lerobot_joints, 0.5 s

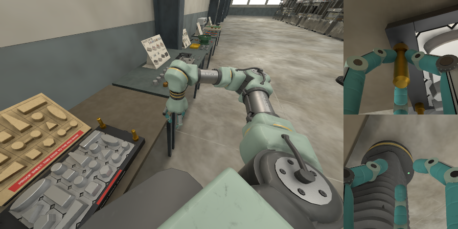R joints 90 58 -81 124 -126 121 -17, 401 -273 85, 0 0 -100, -75 -66 0, 40, tips 0 -29 146, 24 14 147, -25 14 147. L joints 100 73 -98 117 -122 110 -31, 401 385 66, 0 0 -100, 77 -64 0, 12, tips 0 15 146, 12 -8 146, -11 -6 145. Torso joints 325. Base. Camera 95 -45 494, 61 -40 -69, -55 -84 0
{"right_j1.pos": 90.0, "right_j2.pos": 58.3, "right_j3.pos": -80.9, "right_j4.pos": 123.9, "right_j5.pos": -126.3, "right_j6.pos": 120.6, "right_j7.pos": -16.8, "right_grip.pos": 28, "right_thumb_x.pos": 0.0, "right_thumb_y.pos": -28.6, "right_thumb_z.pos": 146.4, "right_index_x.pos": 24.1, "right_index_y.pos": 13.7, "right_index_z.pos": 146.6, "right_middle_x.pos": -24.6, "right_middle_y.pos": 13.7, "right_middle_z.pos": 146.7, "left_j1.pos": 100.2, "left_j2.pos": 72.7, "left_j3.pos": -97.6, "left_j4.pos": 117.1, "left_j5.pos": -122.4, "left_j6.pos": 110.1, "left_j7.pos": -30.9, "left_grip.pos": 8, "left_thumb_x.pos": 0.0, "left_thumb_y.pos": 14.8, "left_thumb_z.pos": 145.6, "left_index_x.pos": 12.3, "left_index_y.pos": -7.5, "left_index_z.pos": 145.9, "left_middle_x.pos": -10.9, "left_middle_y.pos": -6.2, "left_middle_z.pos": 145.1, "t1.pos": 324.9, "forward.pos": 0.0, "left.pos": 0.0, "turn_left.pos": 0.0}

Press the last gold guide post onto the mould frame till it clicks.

{"right_j1.pos": 90.0, "right_j2.pos": 58.3, "right_j3.pos": -80.9, "right_j4.pos": 123.9, "right_j5.pos": -126.3, "right_j6.pos": 120.7, "right_j7.pos": -16.8, "right_grip.pos": 29, "right_thumb_x.pos": 0.0, "right_thumb_y.pos": -28.7, "right_thumb_z.pos": 146.4, "right_index_x.pos": 23.7, "right_index_y.pos": 13.8, "right_index_z.pos": 146.2, "right_middle_x.pos": -24.9, "right_middle_y.pos": 13.7, "right_middle_z.pos": 146.8, "left_j1.pos": 99.4, "left_j2.pos": 72.6, "left_j3.pos": -97.5, "left_j4.pos": 117.3, "left_j5.pos": -122.1, "left_j6.pos": 109.1, "left_j7.pos": -30.1, "left_grip.pos": 0, "left_thumb_x.pos": 0.0, "left_thumb_y.pos": -0.9, "left_thumb_z.pos": 137.8, "left_index_x.pos": -5.7, "left_index_y.pos": 6.5, "left_index_z.pos": 133.9, "left_middle_x.pos": 5.5, "left_middle_y.pos": 3.3, "left_middle_z.pos": 134.7, "t1.pos": 325.0, "forward.pos": -0.1, "left.pos": 0.0, "turn_left.pos": 0.0}
